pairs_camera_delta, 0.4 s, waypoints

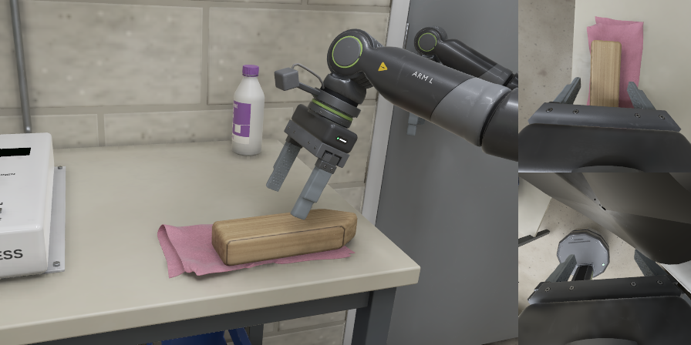R 397 -121 1330, -6 93 37, 44 -31 84, 110. L 40 32 742, -44 88 19, -32 -36 88, 88. Camera 1207, 6 -93 -37

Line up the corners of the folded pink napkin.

R: position x=+0 y=+0 z=+0 | L: position x=-15 y=-2 z=-15 rotation rx=-3.2 ry=+15.9 rz=+2.2 grip=-61
